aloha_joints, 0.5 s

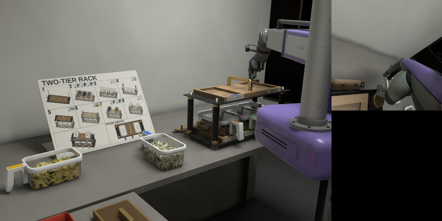R joints 12 92 188 2 -55 -3, 817 -139 1009, 0 0 -100, 99 -16 0, 29, tips 26 30 120, 24 74 123, 7 74 123, -8 30 75, -18 32 68. Torso joints 693. Base. Camera -607 609 1274, 94 -20 -27, -21 -98 0
[0.207, 1.597, 0.188, 0.033, -0.952, -0.056, 0.31, 0.026, 0.030, 0.120, 0.024, 0.074, 0.123, 0.007, 0.074, 0.123, -0.008, 0.030, 0.075, -0.018, 0.032, 0.068, 0.693, 0.000, 0.000, 0.000]

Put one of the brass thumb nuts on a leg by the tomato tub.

[0.195, 1.596, 0.165, 0.025, -0.950, -0.050, 0.52, 0.006, 0.008, 0.122, 0.024, 0.073, 0.123, 0.007, 0.074, 0.123, -0.009, 0.031, 0.077, -0.018, 0.032, 0.070, 0.692, 0.000, -0.001, -0.002]
